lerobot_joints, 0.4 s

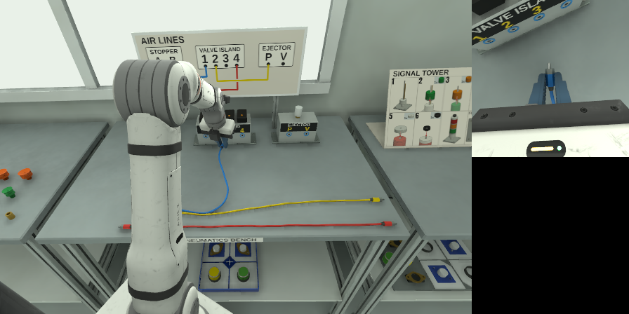R joints -24 22 102 -6 39 15, 596 218 87, 30 6 -95, 21 -98 0, 13. Torso joints 370. Base. Camera -15 -224 648, 65 41 -64, 51 -86 -4
{"j1.pos": -23.5, "j2.pos": 22.0, "j3.pos": 102.2, "j4.pos": -5.5, "j5.pos": 38.6, "j6.pos": 15.2, "grip.pos": 12, "t1.pos": 370.5, "forward.pos": 0.0, "left.pos": 0.0, "turn_left.pos": 0.0}

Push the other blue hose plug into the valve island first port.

{"j1.pos": -29.7, "j2.pos": 27.2, "j3.pos": 96.9, "j4.pos": -1.0, "j5.pos": 38.5, "j6.pos": 3.2, "grip.pos": 0, "t1.pos": 370.4, "forward.pos": 0.0, "left.pos": 0.0, "turn_left.pos": 0.0}
